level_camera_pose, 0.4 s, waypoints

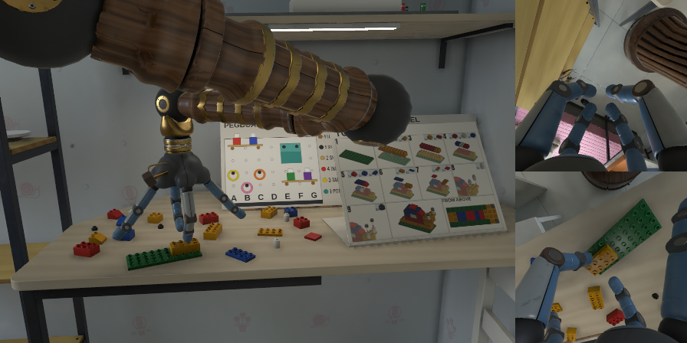R -175 314 792, 0 100 0, -41 0 91, 46, tips 0 -33 179, 141 0 162, 0 33 179, -141 0 162. L -801 78 756, 0 100 0, 99 0 -17, 30, tips 0 25 178, 25 0 178, 0 -25 178, -25 0 178. Camera 374, 0 23 97, 100 2 0
R456579448500600500459500591046t500500500i500500500m500500500r500500500 L300520439500600500599500483030t500500500i500500500m500500500r500500500

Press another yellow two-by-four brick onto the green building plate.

R462576460500600500425501567048i505500496m500501500r494500495
